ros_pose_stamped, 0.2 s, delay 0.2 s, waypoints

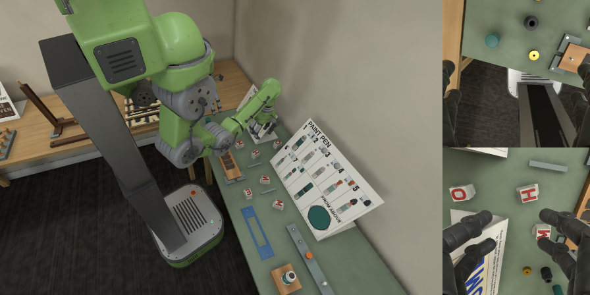R 476 -116 160, 0 0 -100, -100 9 0, 49, tips 18 -33 146, 18 33 146, -18 33 147, -18 -33 147. L 355 166 205, 0 0 -100, 0 -100 0, 126, tips 18 74 147, 18 -74 147, -18 -74 147, -18 74 147. Base. Camera -75 -590 920, 35 52 -78, 82 -57 -1
right_pose: {position: {x: 0.4762, y: -0.1157, z: 0.1602}, orientation: {x: 0.675, y: -0.737, z: 0.001, w: 0.000}}
right_gripper: {position: 0.0494}
right_thumb: {thumb_x: 0.0184, thumb_y: -0.0328, thumb_z: 0.1464}
right_index: {index_x: 0.0184, index_y: 0.0326, index_z: 0.1464}
right_middle: {middle_x: -0.0184, middle_y: 0.0327, middle_z: 0.1467}
right_ring: {ring_x: -0.0184, ring_y: -0.0327, ring_z: 0.1467}
left_pose: {position: {x: 0.3549, y: 0.1659, z: 0.2050}, orientation: {x: 1.000, y: 0.000, z: -0.002, w: 0.002}}
left_gripper: {position: 0.1261}
left_thumb: {thumb_x: 0.0184, thumb_y: 0.0740, thumb_z: 0.1466}
left_index: {index_x: 0.0184, index_y: -0.0741, index_z: 0.1465}
left_middle: {middle_x: -0.0184, middle_y: -0.0741, middle_z: 0.1465}
left_ring: {ring_x: -0.0184, ring_y: 0.0741, ring_z: 0.1465}
base: {forward: 0.0000, left: 0.0000, turn_left: 0.000}

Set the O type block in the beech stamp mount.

right_pose: {position: {x: 0.4723, y: -0.1196, z: 0.1617}, orientation: {x: 0.675, y: -0.737, z: 0.001, w: -0.002}}
right_thumb: {thumb_x: 0.0184, thumb_y: -0.0331, thumb_z: 0.1464}
right_index: {index_x: 0.0184, index_y: 0.0327, index_z: 0.1467}
right_middle: {middle_x: -0.0184, middle_y: 0.0330, middle_z: 0.1468}
right_ring: {ring_x: -0.0184, ring_y: -0.0330, ring_z: 0.1468}
left_pose: {position: {x: 0.3508, y: 0.1619, z: 0.2071}, orientation: {x: 1.000, y: 0.000, z: 0.000, w: 0.000}}
